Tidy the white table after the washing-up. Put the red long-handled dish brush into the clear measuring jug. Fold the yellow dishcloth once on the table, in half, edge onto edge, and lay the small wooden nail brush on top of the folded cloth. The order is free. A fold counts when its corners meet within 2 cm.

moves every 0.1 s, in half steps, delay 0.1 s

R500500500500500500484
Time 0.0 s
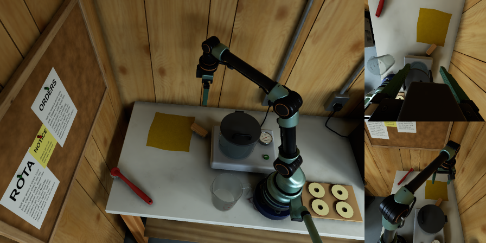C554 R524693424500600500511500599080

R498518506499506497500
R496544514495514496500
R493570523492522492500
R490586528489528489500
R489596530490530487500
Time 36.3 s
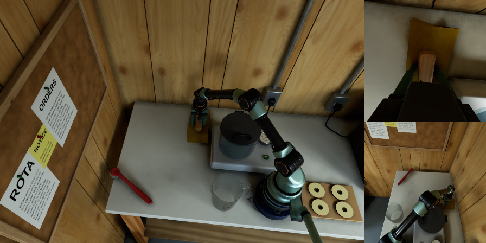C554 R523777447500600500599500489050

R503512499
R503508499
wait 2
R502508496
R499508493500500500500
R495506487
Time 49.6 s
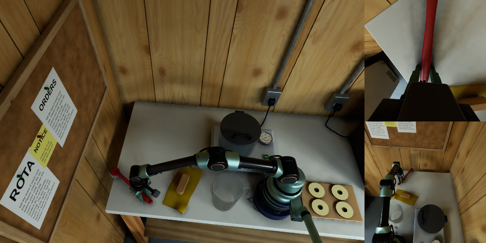C554 R460777350500600500563500577025

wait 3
R494470504
R490440509
R486418513499500502500
R481408518
R476404525500500504500
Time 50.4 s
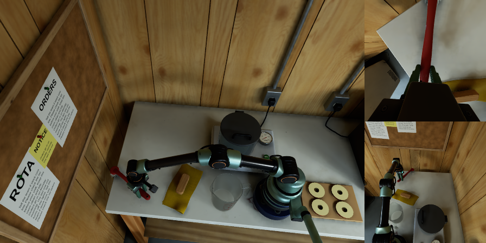C554 R458766352500600500563500578025

R476408531501500507500
R480412542501500507500
R483418549501500507500
R492428551501500507500
R500444546501500507500
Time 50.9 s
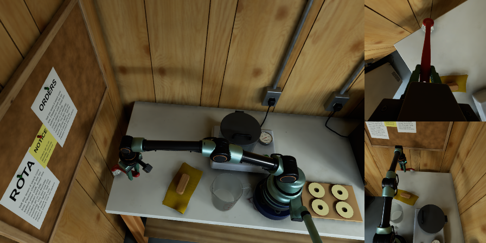C554 R452739363493600501563504578025

R502468527
R501490509
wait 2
R500500500500500500496
R500498500
R504480500
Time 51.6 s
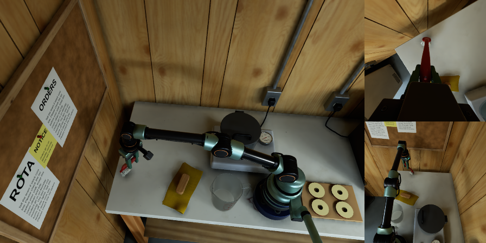C554 R452733368491600501563505578025

R510458498
R519432495499502502500
R532416492499506502500
R549420482498516499500
R566434473497524497500
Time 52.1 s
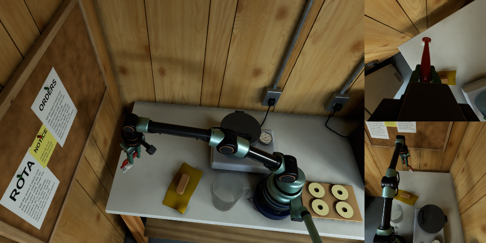C554 R458717366490600501566505575024

R579446468497532497500
R590452462495538496500
R596454458496542494500
R597456456496542494500
R597456456496542494500
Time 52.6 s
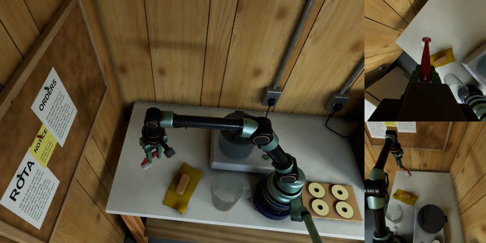C554 R481703356494600500587505549024

R597456456499542493500
R597458456499542493500
R599462457499544493500
R599470455500546496500
R602480454500546496500
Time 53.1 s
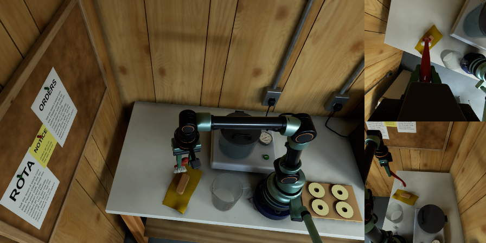C554 R508691345498600500599502510024

R602490454500546496500
R599498455501546498500
R589502459501540498500
R572502468501532498500
R545500480501520498500
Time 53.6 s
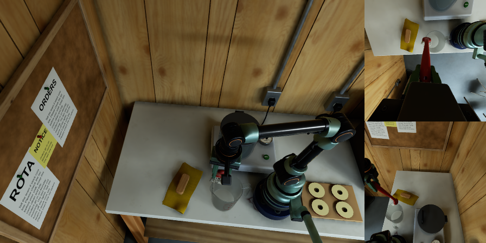C554 R532690334499600500596500473024

R517500492500508500500
hold
hold
hold
R503520499501500498500
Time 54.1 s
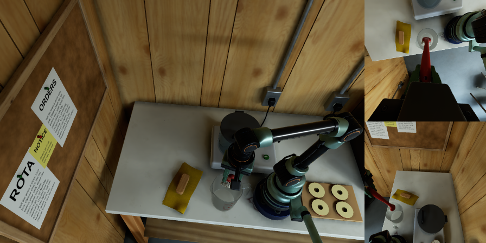C554 R538690331500600500593500464024

R506542496
R505560498
R502572501
R502580505
R503584508
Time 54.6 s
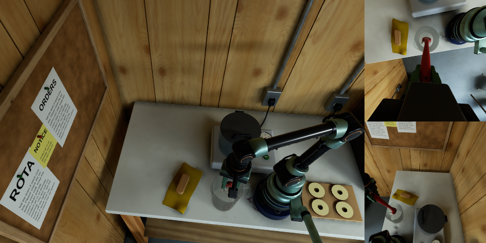C554 R539707331500600500593500464024

R503582508
R503578508
R503568508
R502556505
R502542505
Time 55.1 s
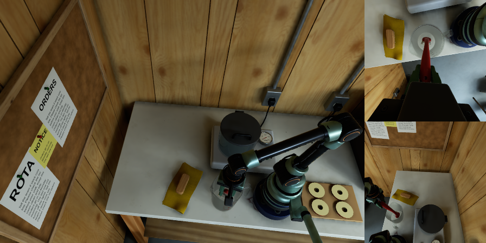C554 R540726333500600500593500464024

R501530503
R499516502
hold
R504508502
hold
R500500500
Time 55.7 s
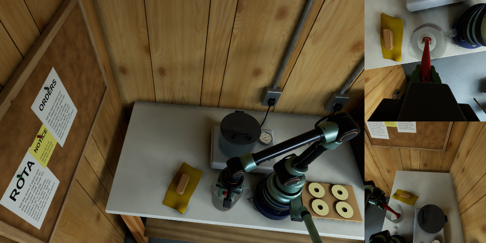C554 R540731333500600500593500464024

hold
hold
hold
R500500500500500500522
hold
hold
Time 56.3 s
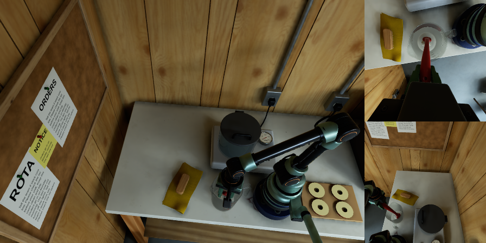C554 R540731333500600500593500464035

hold
hold
hold
R500476496500500500534
R499452493
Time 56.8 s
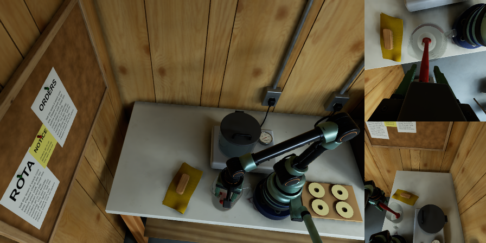C554 R540730333500600500593500464060

R492436492
R483428493
R469428496
R458434502500500500500
R451440508
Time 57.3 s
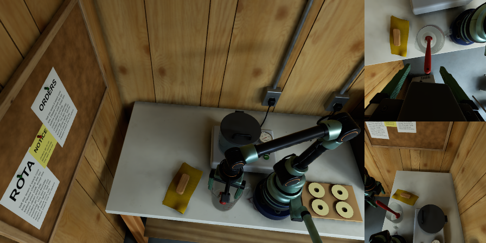C554 R535712332500600500593500464080

R449446509
R454454507
R465466507
R481482505
hold
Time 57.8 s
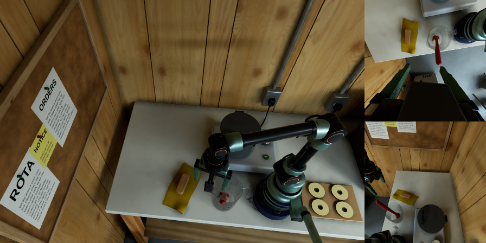C554 R523699334500600500593500464080

hold
hold
hold
hold
hold
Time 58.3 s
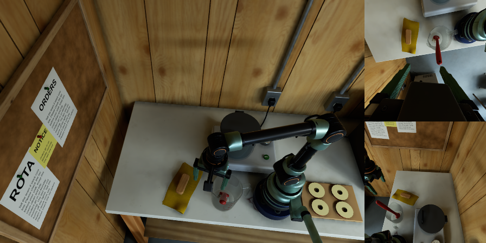C554 R523699334500600500593500464080

hold
hold
hold
hold
hold
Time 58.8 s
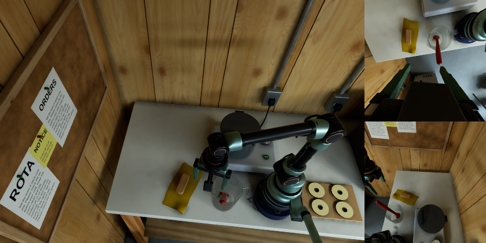C554 R523699334500600500593500464080

done
